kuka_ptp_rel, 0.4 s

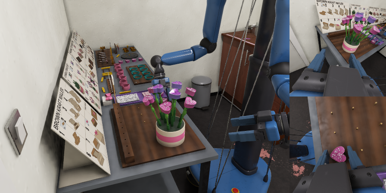R joints 8 -1 88 30 -87 -92, 434 -154 39, 7 50 -86, 99 -14 0, 57. L joints 57 4 91 70 -103 -90, 438 391 205, 66 -66 -36, -71 -71 0, 73. Torso joints 839. Base. Camera 899 829 660, -30 -83 -48, -93 37 -6

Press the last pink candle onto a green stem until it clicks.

R: PTP_REL {A1 -0.07, A2 0.07, A3 -0.19, A4 -0.01, A5 0.08, A6 -0.02}
R: GRIP(16.7)
